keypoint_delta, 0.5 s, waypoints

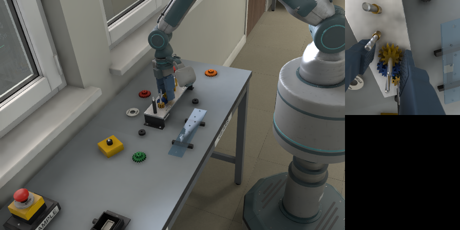R -70 783 1130, 6 99 -8, 57 -10 -81, 44. Base. Camera 858, -5 61 79, 100 8 0

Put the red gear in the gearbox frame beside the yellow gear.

R496424503501501500501501500 B500500500
